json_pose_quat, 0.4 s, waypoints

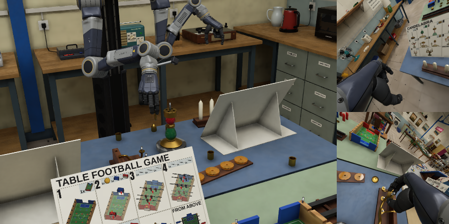R 551 -277 256, 5 -2 -100, 70 -71 5, 15, tips 15 30 124, 24 60 126, 5 59 124, -10 43 56, -22 42 51. L 303 400 367, 0 0 -100, -88 -47 0, 43, tips 15 -7 124, 15 -87 126, 6 -44 74, -10 -40 66, -21 -39 60. Base. Camera 1548 -1180 811, -66 64 -39, 71 71 -3
{"right": {"position": [0.551, -0.277, 0.256], "rotation": [0.017, 0.924, 0.381, 0.019], "gripper": 0.015, "thumb": [0.015, 0.030, 0.124], "index": [0.024, 0.060, 0.126], "middle": [0.005, 0.059, 0.124], "ring": [-0.010, 0.043, 0.056], "little": [-0.022, 0.042, 0.051]}, "left": {"position": [0.303, 0.400, 0.367], "rotation": [0.001, -0.858, 0.514, -0.002], "gripper": 0.043, "thumb": [0.015, -0.007, 0.124], "index": [0.015, -0.087, 0.126], "middle": [0.006, -0.044, 0.074], "ring": [-0.010, -0.040, 0.066], "little": [-0.021, -0.039, 0.060]}, "base": [0.000, 0.000, 0.000]}

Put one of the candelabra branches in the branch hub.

{"right": {"position": [0.535, -0.245, 0.245], "rotation": [0.020, 0.967, 0.253, 0.020], "gripper": 0.000, "thumb": [0.018, 0.053, 0.115], "index": [0.021, 0.044, 0.120], "middle": [0.005, 0.051, 0.121], "ring": [-0.011, 0.043, 0.056]}}
